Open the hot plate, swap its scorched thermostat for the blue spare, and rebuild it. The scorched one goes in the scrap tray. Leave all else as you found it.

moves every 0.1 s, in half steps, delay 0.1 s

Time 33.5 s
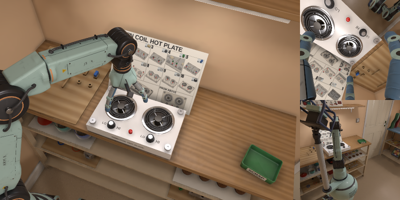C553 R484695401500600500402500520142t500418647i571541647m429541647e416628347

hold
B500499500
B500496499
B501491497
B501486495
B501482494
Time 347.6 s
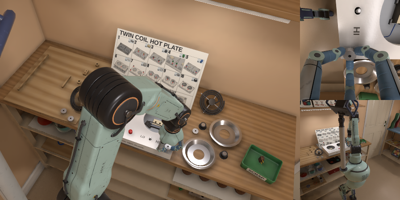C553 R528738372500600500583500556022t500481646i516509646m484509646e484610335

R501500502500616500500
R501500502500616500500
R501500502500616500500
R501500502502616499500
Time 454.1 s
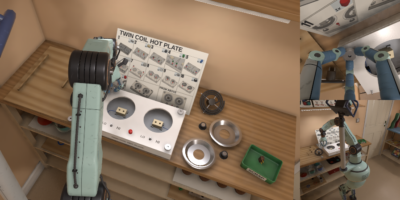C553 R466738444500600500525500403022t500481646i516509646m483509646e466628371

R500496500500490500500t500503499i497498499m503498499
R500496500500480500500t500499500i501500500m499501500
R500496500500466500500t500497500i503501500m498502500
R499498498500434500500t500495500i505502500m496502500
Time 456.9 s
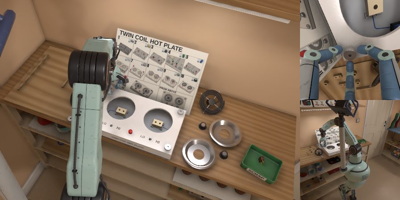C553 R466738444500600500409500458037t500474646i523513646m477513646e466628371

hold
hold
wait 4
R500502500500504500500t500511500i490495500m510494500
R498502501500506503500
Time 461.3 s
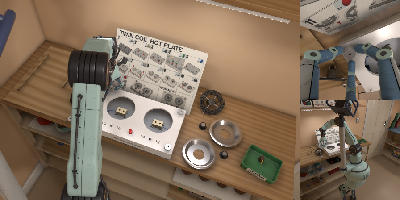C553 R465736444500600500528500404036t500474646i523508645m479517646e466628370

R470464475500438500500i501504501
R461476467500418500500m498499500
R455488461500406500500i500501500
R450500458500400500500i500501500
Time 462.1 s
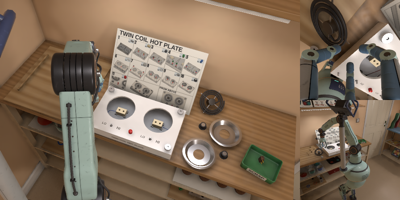C553 R447731429500600501600500498044t500470646i526515646m474515646e460618359

R444518454498400501500
R444516454498400501500
R447518454500400500500
R454524460500402500500
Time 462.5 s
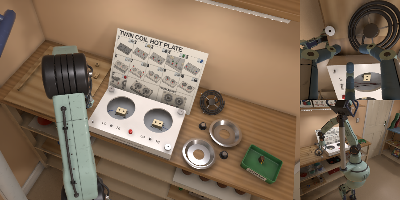C553 R435734418500600500573500568044t500470646i526515646m474515646e456616355

R463528470498408501500
R479528485498428501500
R493524493500452500500
R499514498500474500500
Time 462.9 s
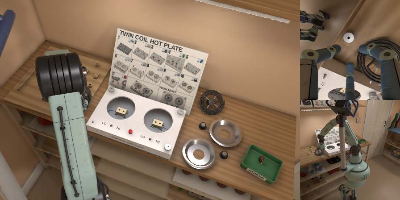C553 R428740413500600500521500598044t500470646i526515646m474515646e453616355

hold
hold
hold
R486510495
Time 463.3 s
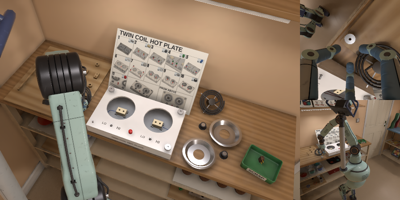C553 R428742412500600500514500599044t500470646i526515646m474515646e452617356

R476524490501502502500
R474534492
R480538492
R489530495
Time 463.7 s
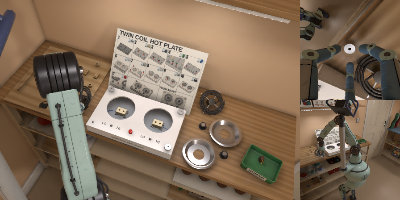C553 R424747411500600500515500599044t500470646i526515646m474515646e450619358

R496520498
hold
hold
hold
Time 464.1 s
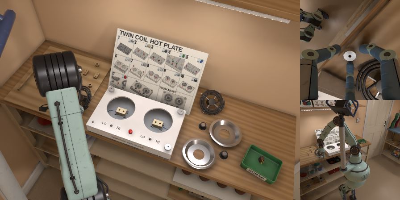C553 R423751410500600500515500599044t500470646i526515646m474515646e448621361

Rt500511500i490494500m509494500
hold
Rt500511500i490494500m510494500
Ri498499500m505497500
Rt500504498i494497497m506497497
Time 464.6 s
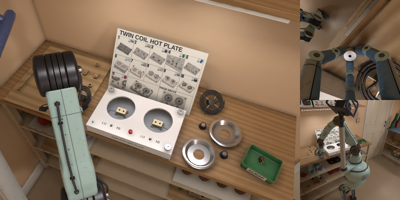C553 R423751410500600500515500599025t500480647i517510647m481511647e448621361

Rt500510495i486492492m513492492
Rt500515492i480488488m520489488
Rm519489489
R500492500
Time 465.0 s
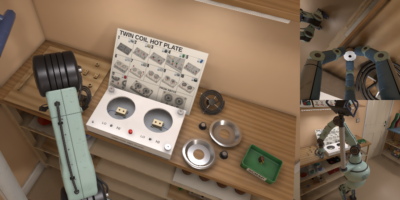C553 R423751410500600500515500599022t500481646i516509646m483509646e448621361

R500480500
R500470500
R500466500499498498500
R500472500
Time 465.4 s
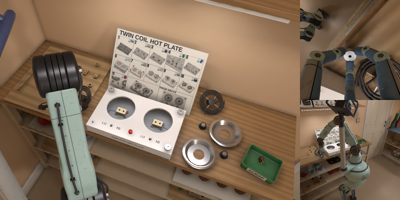C553 R423747410500600500515500599022t500482646i516509646m483509646e449619358

hold
hold
hold
R505496496500484500500
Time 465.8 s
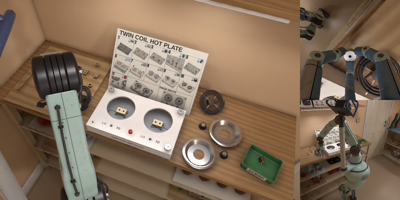C553 R423743410500600500514500599022t500482646i516509646m483509646e450618357

R511492495500462500500
R517488493500438500500
R522486489500418500500
R523484488500406500500
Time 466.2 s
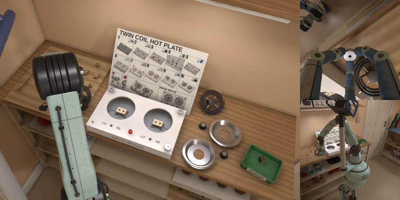C553 R425742409500600500487500599022t500482646i516509646m483509646e451617355

R525484487500402500500
R525482487502402499500
R525484487500400497500
R523484488499402498500
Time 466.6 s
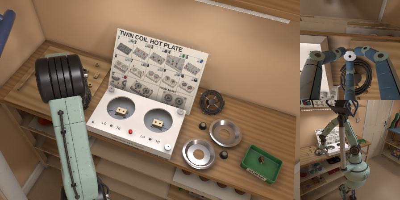C553 R430738407499600500424499565022t500482646i516509646m483509646e454613350

R525484490499402498500
R526482488500402500500
R525482487500400500500
R525482487502400499500
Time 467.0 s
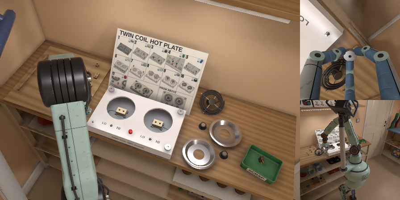C553 R436735404500600500400500497022t500482646i516509646m483509646e457611346

R525484487500402497500
R525484487499402498500
R523484488500404500500
R523484488502404499500
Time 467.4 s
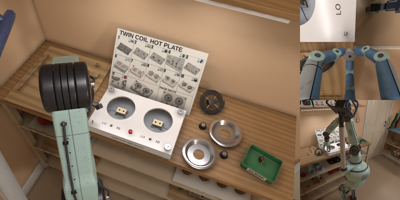C553 R441731401500600500429500429022t500482646i516509646m483509646e460609341

R523484488500410497500
R519486492499428498500
R511492495500450500500
R506496498500476500500
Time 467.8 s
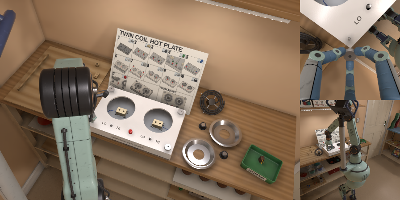C553 R446728399500600500487500401022t500482646i516509646m483509646e462607336

hold
hold
R500500500500500500500
hold
R500502500
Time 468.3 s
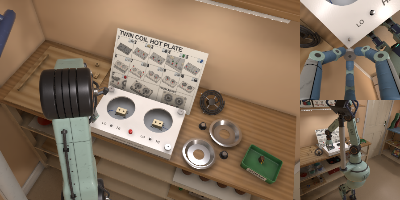C553 R447727398500600500498500400022t500482646i516509646m483509646e462607335

R506512505
R513524511500498500500
R515532511i483489490
R513534511
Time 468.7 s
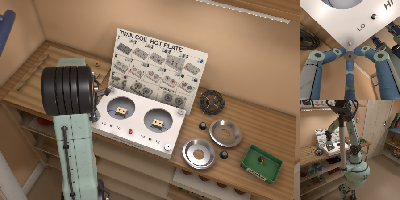C553 R448731400500600500499500400022t500482646i516509646m483509646e462608338

R507530507
R501524502
R499516498
R500510500t500510496i488493494m512493494
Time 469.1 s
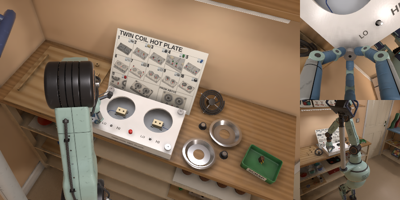C553 R450737401500600500499500400022t500482646i516509646m483510646e462610343

R500504500
Rt500511494i486492492m514492492
Rt500513493i484491491m516490491
Rt500515493i482489490m518489490
Rt500514493
R500502500500504500500
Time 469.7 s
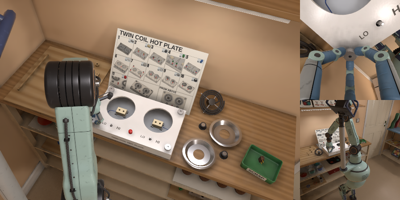C553 R450738401500600500499500400022t500482645i516509646m483510646e462610344

R500502500500508500500i482490490
R500502500500512500500
R500502500500522500500
R500502500500558500500
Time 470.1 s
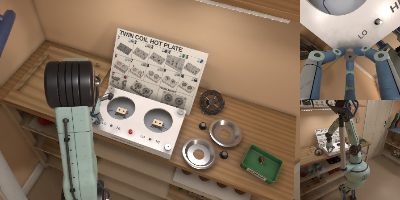C553 R450738401500600500491500400022t500482645i516509646m483510646e462610344

R500502500501596502500
R500502500501614502500
R500502500498616501500
R498502501498618501500
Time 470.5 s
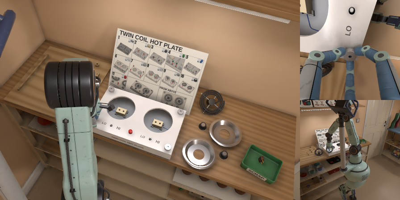C553 R450738401500600501428500430022t500482645i516509646m483510646e462610343

R498502501500616500500
R500502500500618500500
R500502500500616503500
R498502501500616503500
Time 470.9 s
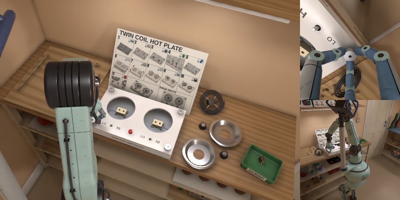C553 R450738401500600500401500510022t500482645i516509646m483510646e462610344

R500502503500616500500
R501502502500618500500
R500502500500618503500
R501502502500618503500
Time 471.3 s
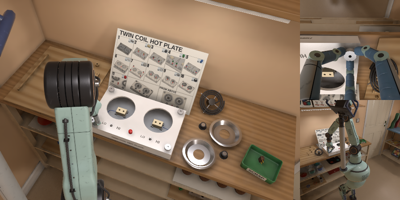C553 R450738401500600501444500583022t500482645i516509646m484510646e462610344

R501502502500616500500
R500502500500616500500
R500502500500616503500
R501502502500618503500
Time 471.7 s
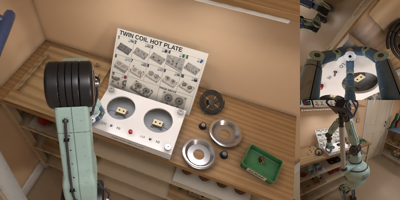C553 R450738401500600501528500596022t500482645i517509646m484510646e462610344

R501502502500618500500
R500502500500616500500i481491490m516489490
R500502500498616501500
R500502500498618501500
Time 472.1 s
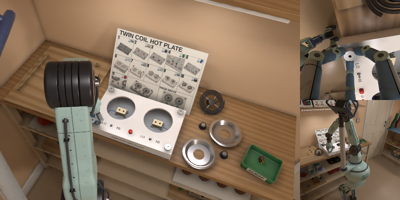C553 R450738401500600500592500540022t500481645i516509646m484509646e462610344

R500502500500616500500
R500502500500616500500
R500502500501618502500
R500502500501616502500
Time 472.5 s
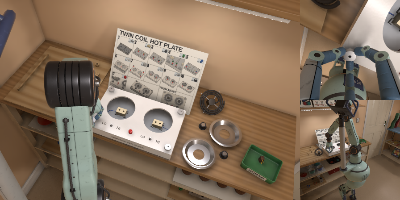C553 R450738401500600500589500455022t500481645i516509646m483509646e462610344

R500502500500608500500
R500502500498568501500
R500502500500526500500
hold
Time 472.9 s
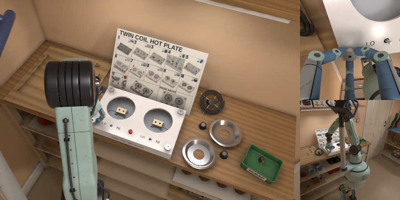C553 R450738401500600500546500411022t500481645i516509646m483509645e462610344

hold
R500502500498496501500t500511495i487492493m514492493
R500502500498490501500t500504498i495497498m505497498
R500500500500480500500t500499500i501500500m499501500
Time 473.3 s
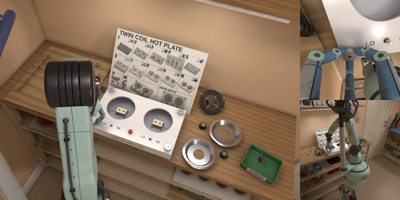C553 R450738401500600500547500412022t500481645i516509646m483509646e462610344

R500498500502466499500t500497500i503501500m498502500
R500498500500434500500t500496500i504502500m497503500
R500500500500404500500
R500500500502390499500t500498500m498501500
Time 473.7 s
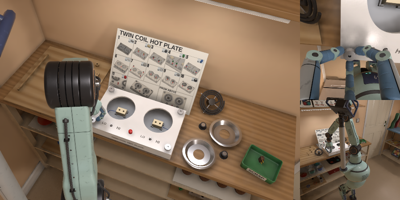C553 R450738401500600500577500436029t500477646i519511646m480511646e462610344

R500500500502386499500t500498500i503501500m499501500
R500500500499386498500t500498501i503501501m499501501
R500500500499384498500t500498501
R500500500500384500500i502501501m499501501
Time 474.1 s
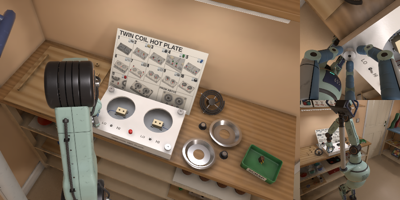C553 R450738401500600500599500517034t500475646i522512646m478512646e462610344

R500500500500386500500t500499500i501501500
R500500500502386499500
R500500500502386499500
R500500500500386500500
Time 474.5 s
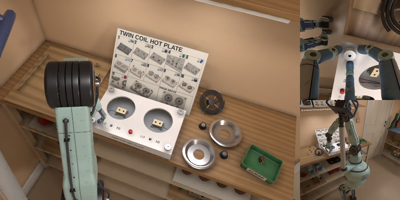C553 R450738401500600501550499586037t500474646i523513647m478513647e462610344

R500500500499386498500
R500500500500386497500
R500500500502386499500
R500500500500386500500
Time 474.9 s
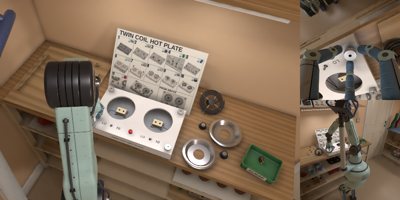C553 R450738401500600501466499594037t500474646i523513647m478513647e462610344

R500500500499388498500
R498500501499386498500
R498500501502386499500
R500500500502386499500
